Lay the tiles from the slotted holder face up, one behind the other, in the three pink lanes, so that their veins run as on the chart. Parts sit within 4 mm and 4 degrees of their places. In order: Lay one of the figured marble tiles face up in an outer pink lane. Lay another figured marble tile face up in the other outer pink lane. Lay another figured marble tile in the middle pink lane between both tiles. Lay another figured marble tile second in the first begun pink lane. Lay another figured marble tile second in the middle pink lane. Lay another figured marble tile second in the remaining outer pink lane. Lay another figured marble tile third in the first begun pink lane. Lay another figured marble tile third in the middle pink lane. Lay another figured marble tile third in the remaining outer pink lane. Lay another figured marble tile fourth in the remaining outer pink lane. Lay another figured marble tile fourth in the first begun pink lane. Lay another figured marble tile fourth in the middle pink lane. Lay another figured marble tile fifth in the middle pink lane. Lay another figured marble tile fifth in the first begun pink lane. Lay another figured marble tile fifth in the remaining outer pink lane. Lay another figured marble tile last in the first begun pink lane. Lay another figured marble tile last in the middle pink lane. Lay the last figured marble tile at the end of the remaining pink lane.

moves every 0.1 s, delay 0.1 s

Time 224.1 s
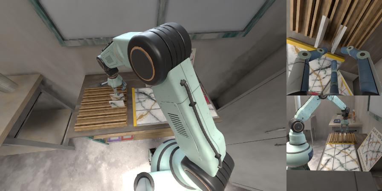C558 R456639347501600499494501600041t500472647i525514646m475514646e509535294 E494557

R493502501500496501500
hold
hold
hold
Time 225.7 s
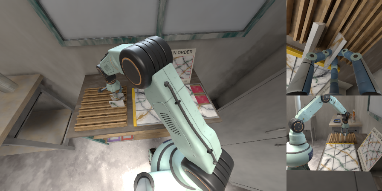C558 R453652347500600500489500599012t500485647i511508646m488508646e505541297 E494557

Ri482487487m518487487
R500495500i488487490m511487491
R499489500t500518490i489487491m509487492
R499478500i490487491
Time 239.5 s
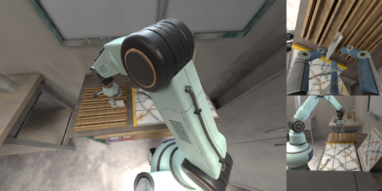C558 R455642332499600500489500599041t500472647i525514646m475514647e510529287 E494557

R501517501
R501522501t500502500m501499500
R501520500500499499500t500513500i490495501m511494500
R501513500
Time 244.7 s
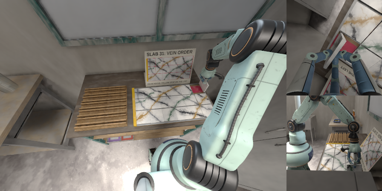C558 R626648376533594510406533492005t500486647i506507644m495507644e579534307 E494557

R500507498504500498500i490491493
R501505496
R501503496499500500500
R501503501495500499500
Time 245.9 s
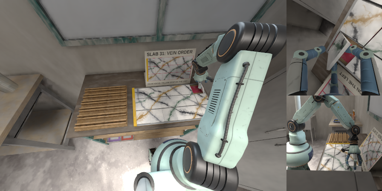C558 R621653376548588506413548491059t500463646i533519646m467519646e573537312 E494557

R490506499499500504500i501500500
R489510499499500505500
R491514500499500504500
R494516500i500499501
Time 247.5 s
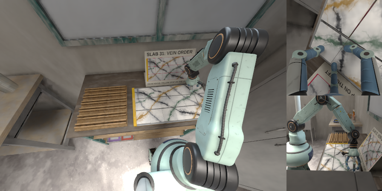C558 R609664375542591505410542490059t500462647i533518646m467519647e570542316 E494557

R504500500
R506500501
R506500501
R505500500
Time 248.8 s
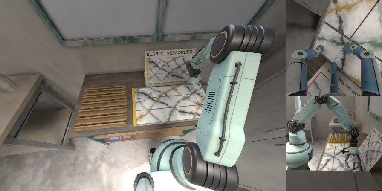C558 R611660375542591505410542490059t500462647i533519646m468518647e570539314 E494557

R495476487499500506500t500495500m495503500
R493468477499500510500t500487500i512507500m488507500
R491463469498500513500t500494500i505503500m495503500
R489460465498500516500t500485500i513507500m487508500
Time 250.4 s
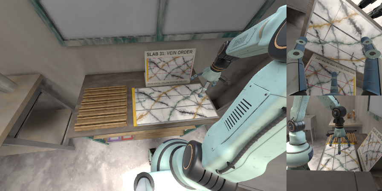C558 R601627348500600500401500489142t500418647i571541647m429541647e570515283 E494557

hold
hold
hold
hold
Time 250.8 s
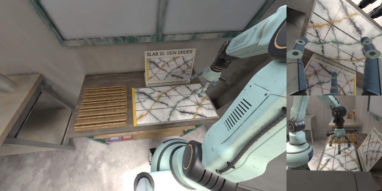C558 R601627348500600500401500489142t500418647i571541647m429541647e570515283 E494557

hold
hold
hold
hold
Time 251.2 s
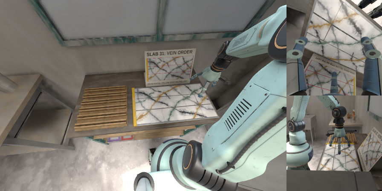C558 R601627348500600500401500489142t500418647i571541647m429541647e570515283 E494557

done
